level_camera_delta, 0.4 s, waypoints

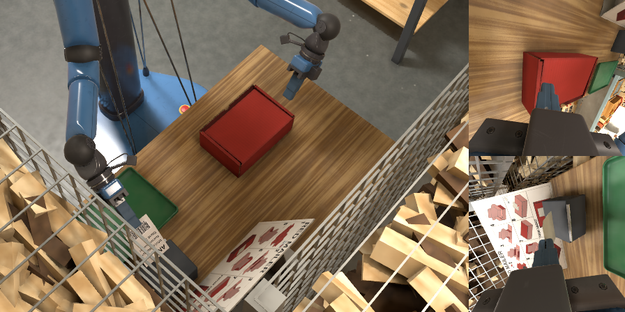R -189 1545 658, 57 56 -60, -38 83 41, 0. L 218 1594 1086, -38 81 -45, -59 -59 -55, 0. Base. Camera 2503, 3 87 48, 100 -4 0

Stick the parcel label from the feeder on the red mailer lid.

R590494618500498500499 L500500500 B500500500
